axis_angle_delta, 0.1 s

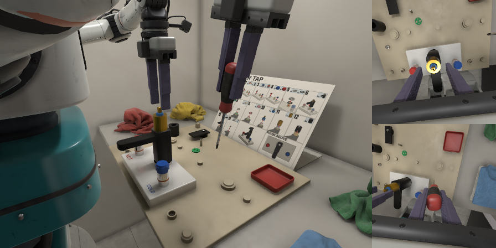R 395 -111 303, 0 21 -98, 0 -98 -21, 29. L 334 97 240, 0 0 -100, 0 -100 0, 60. Base. Camera 117 -397 382, 49 79 -36, 85 -53 -2

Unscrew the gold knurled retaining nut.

right position: 0.0 0.0 0.0; gripper: 0.0
left position: -0.1 0.0 -1.1; rotation: -0.72 0.03 -0.70 0.2
base: 0.0 0.0 0.0
